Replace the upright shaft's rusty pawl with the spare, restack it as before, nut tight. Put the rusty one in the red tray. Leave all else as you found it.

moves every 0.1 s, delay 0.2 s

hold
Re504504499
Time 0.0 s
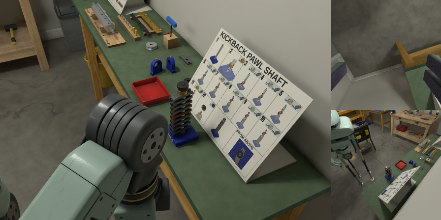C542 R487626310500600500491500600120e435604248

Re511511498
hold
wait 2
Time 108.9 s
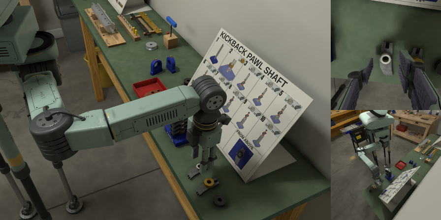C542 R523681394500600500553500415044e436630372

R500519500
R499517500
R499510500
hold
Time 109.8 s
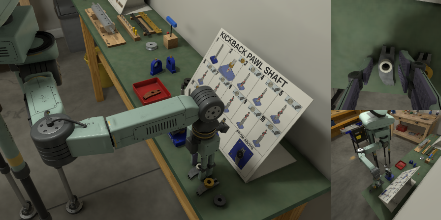C542 R523689394500600500553500415042e435634371

hold
hold
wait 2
R500489500
R500477500
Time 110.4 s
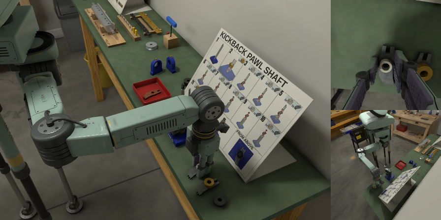C542 R523689394500600500553500415027e435634371

R500463501
R499454503e503480505
R498449506e503478506
R496448511
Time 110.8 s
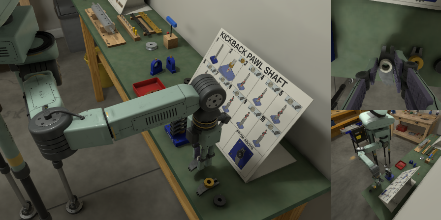C542 R523677395500600500553500415027e435629372

R495448517
R494450520500499500500
R493450522
R491453524
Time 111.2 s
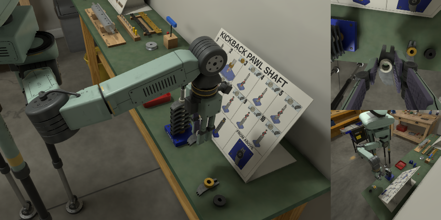C542 R521654400501600500553500415027e436619375

R489458531
R487467538
R486482543
R485494544
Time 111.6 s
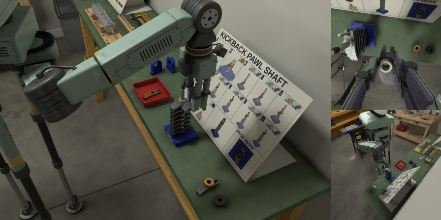C542 R516635412501600500553499415027e438608380

R488501535
R491502525501499501500
R496501512
R499501504
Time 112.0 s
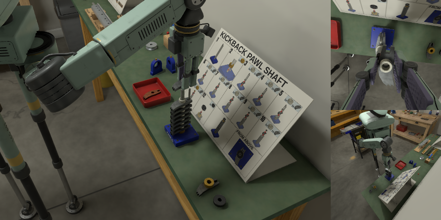C542 R511632429501600499553499415027e439603383

hold
hold
R500503500
R500507500
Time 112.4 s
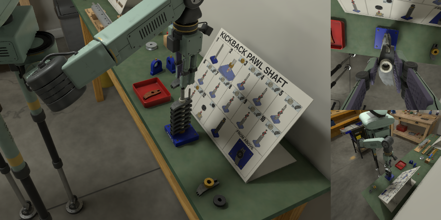C542 R510633431500600500554500416027e439603383

R500509500
R500509500
R500509500
R500509500
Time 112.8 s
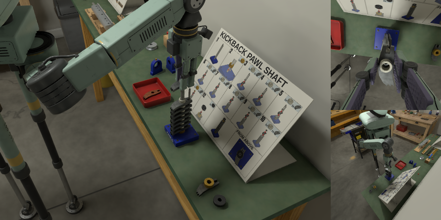C542 R510636431500600500554500416027e439604383

R500511500
R500512500
R500516499
R500519500
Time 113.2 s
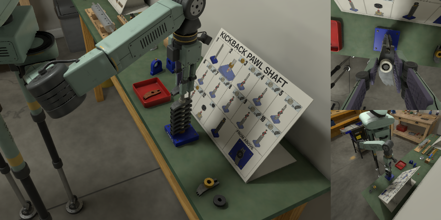C542 R510640431500600500554500416027e439606382

R500518500
R500514500
R500507500
R500502500500499500517
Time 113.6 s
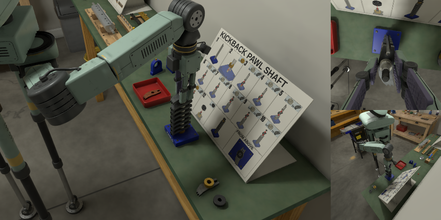C542 R510648431500600500554500416027e439610380

hold
R500500500500500500500
hold
hold
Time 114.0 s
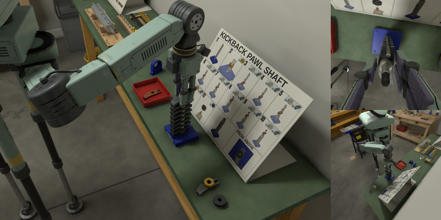C542 R510649431500600500555500416034e439611379

hold
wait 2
R500490500
R500478500
R500466500
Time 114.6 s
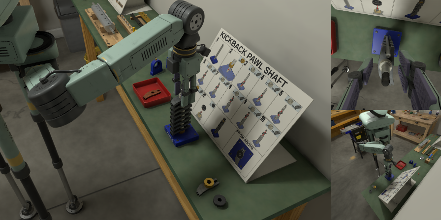C542 R510649431500600500554500416044e439611379

R500462498
R503469490
R507483480
R513493466
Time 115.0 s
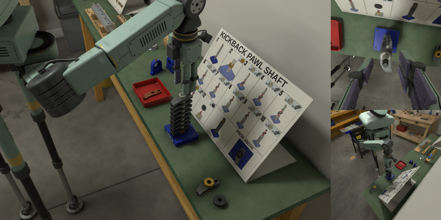C542 R510636431500600500554500416044e439605382

R516500455
R517508449499501500500
R517517451
R516529456
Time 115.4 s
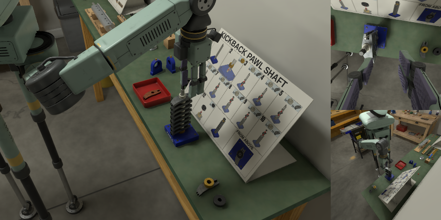C542 R515631417500600501554501416044e439605382

R514539460500501499500
R512543465
R511545468
R511547470
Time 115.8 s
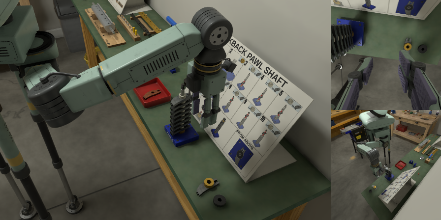C542 R522643398500600501553501415044e439612378

R510548472
R508550478499501500500
R506549485
R503538493
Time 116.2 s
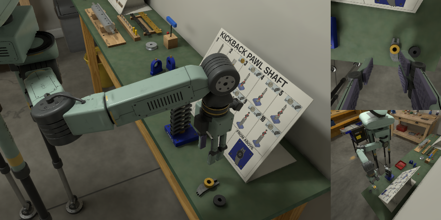C542 R526662384500600501553501415044e439622375

R501528497
R500514500
hold
R500500500
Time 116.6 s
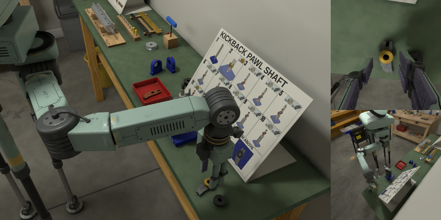C542 R528680380499600500552500415044e439631373

hold
R500501500
R500508500
R500515500
R500519500
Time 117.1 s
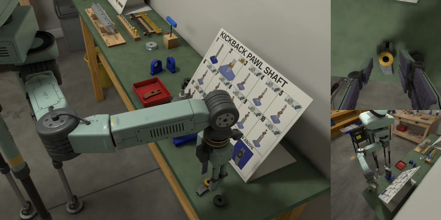C542 R528681380500600500552500415044e439631373

R500517500
R500510500
hold
hold
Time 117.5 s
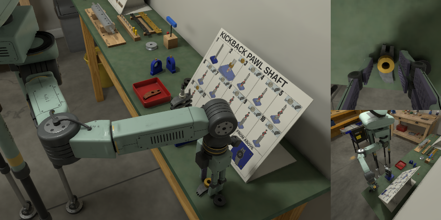C542 R528688380500600500552500415044e438635372

R500500500500500500481
hold
hold
hold
hold
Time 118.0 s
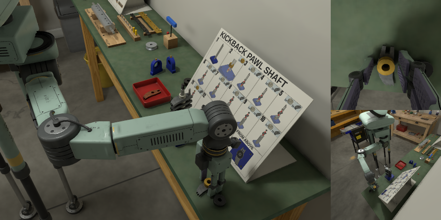C542 R528688380500600500552500415039e438635372

hold
hold
hold
R500490500
R500478500
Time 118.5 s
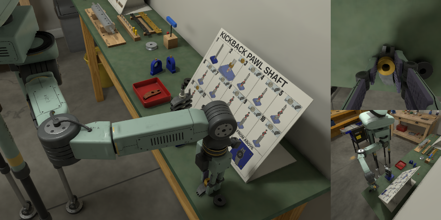C542 R528688380500600500552500415027e438635372

R499463501
R498454504
R497449509
R495449516
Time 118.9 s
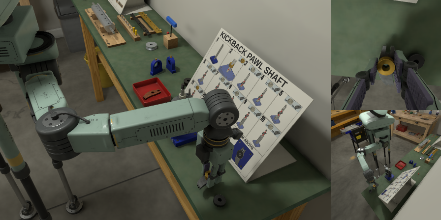C542 R528677380500600500552500415027e438631373

R492450523e496468508
R490453528500499500500e496466509
R489455530e497470510
R490456531
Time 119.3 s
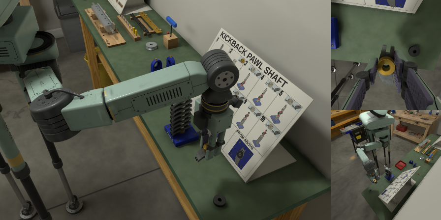C542 R525656388500600500552500415027e438619376

R489460532
R488464536
R485474542
R483484547e502493505
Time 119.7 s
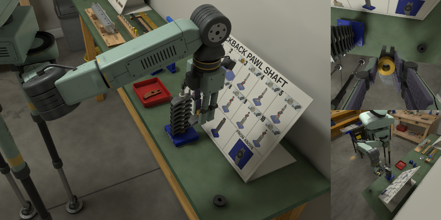C542 R520637402500600500553499415027e437607380

R483494548
R485501544501499501500
R488503536
R492502524
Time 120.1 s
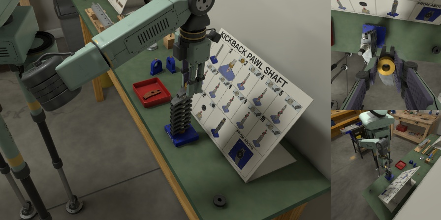C542 R513632422500600499553499415027e437602383

R496501512
hold
hold
hold
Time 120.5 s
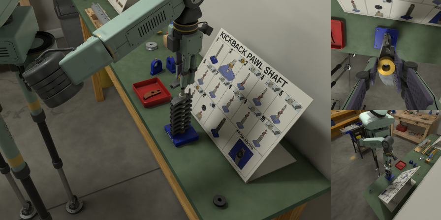C542 R510633431500600500554500416027e438601384

R500503500
R500507500500499500500
R500509500
R500510500
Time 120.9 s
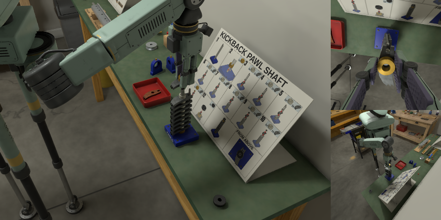C542 R510634431500600500554500416027e438601384

R500510500
R500510500
R500511500
R500512500
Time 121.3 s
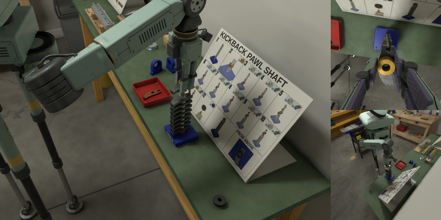C542 R510638431500600500554500416027e438603383

R500512500
R500511500
R500507500
R500502500500500500517
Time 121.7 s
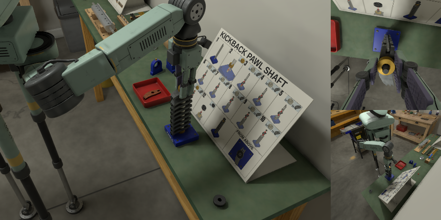C542 R510643431500600500555500416027e438606381

hold
hold
hold
R500500500
